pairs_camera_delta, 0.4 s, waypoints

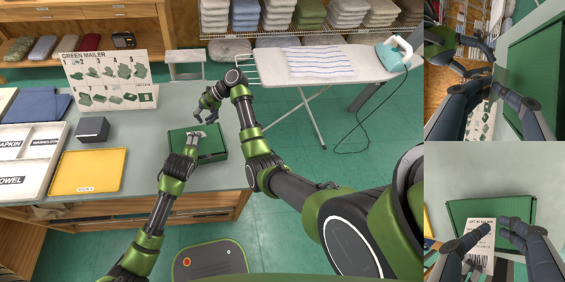R -33 -91 872, -24 56 79, 95 -4 31, 12, tips 0 -15 145, 12 14 146, -12 14 146. L -62 -13 815, 15 -65 75, 6 76 65, 0, tips 0 3 144, 12 -8 146, -12 -8 147. Base. Camera 850, 0 -53 -85

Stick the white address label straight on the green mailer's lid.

R: position x=-4 y=+6 z=+6 rotation rx=+0.1 ry=+0.1 rz=-0.6 grip=+1 thumb thumb_x=+0 thumb_y=+0 thumb_z=+0 index index_x=+0 index_y=+1 index_z=+0 middle middle_x=+0 middle_y=+0 middle_z=+0 | L: position x=+15 y=+2 z=+22 rotation rx=-1.2 ry=+3.1 rz=-2.0 grip=+1 thumb thumb_x=+0 thumb_y=-13 thumb_z=-6 index index_x=+0 index_y=+21 index_z=-12 middle middle_x=+0 middle_y=+22 middle_z=-12 | base forward=+0 left=+0 turn_left=+0.0
